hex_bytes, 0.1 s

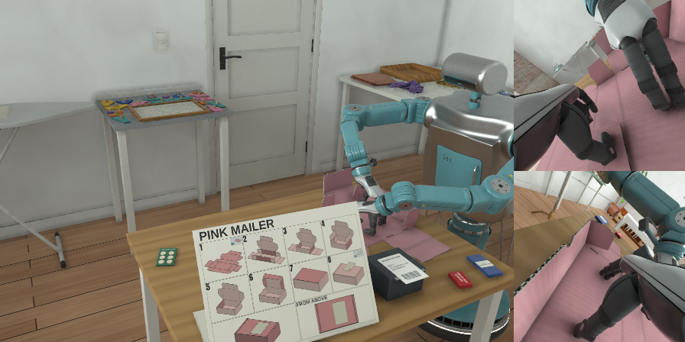R 411 785 1413, 0 100 -3, 41 -2 -91, 96, tips 16 -9 122, 21 106 124, 4 107 125. L 338 788 1305, -15 98 10, 80 18 -58, 28, tips 16 -17 106, 17 -76 108, 6 -44 74. Base. Camera 801, 1 41 91, 100 -1 0

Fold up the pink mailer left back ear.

800800800800800800000800800800800800800800800800800800800800800800B66800800800800800800800800800800800800
